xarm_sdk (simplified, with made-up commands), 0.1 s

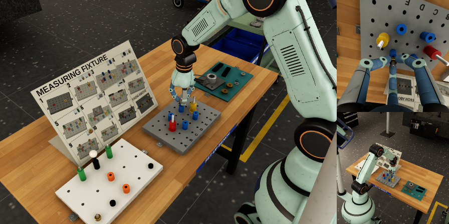R 467 -60 923, 0 0 -100, 25 97 0, 13, tips 0 -13 146, 13 7 146, -13 8 146. Base. Camera 4 610 1619, 45 -57 -69, -78 -63 1
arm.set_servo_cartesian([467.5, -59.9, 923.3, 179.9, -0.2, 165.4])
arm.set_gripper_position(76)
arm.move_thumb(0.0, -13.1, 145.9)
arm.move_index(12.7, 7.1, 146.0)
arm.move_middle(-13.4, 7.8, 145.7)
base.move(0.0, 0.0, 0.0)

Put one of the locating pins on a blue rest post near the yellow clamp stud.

arm.set_servo_cartesian([467.2, -59.8, 921.3, 180.0, 0.0, 165.4])
arm.set_gripper_position(1)
arm.move_thumb(0.0, -5.3, 142.2)
arm.move_index(2.9, 1.8, 141.2)
arm.move_middle(-4.5, 2.6, 141.1)
base.move(-0.1, 0.1, 0.0)
